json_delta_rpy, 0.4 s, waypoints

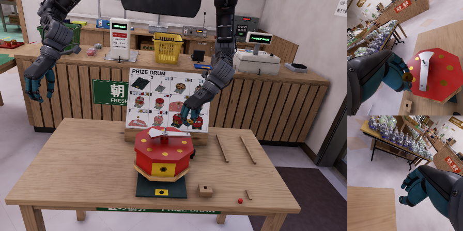R 387 -342 1142, 0 0 -100, 92 -38 0, 22, tips 15 29 124, 24 66 126, 7 65 125, -10 41 66. L 307 177 1071, -1 -4 -100, -67 74 -2, 23, tips 16 -25 124, 24 -65 125, 6 -62 125, -10 -43 55. Base. Camera 1110 122 1516, -88 -1 -47, -7 99 10

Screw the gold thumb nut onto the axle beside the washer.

{"right": {"position": {"x": 0.0, "y": 0.1, "z": -0.1}, "rotation": {"roll": 0.2, "pitch": 0.0, "yaw": -0.4}, "thumb": {"thumb_x": 0.0, "thumb_y": 0.1, "thumb_z": 0.0}, "index": {"index_x": 0.0, "index_y": 0.1, "index_z": 0.0}, "middle": {"middle_x": 0.0, "middle_y": 0.1, "middle_z": 0.0}, "ring": {"ring_x": 0.0, "ring_y": -0.8, "ring_z": -0.4}}, "left": {"position": {"x": -11.5, "y": -84.6, "z": -15.4}, "rotation": {"roll": -0.3, "pitch": 0.0, "yaw": -4.9}, "grip": 0.09, "thumb": {"thumb_x": 1.7, "thumb_y": -17.5, "thumb_z": -4.8}, "index": {"index_x": -1.8, "index_y": 9.9, "index_z": -3.0}, "middle": {"middle_x": -0.2, "middle_y": 7.7, "middle_z": -3.0}, "ring": {"ring_x": 0.0, "ring_y": 0.4, "ring_z": 0.4}}}
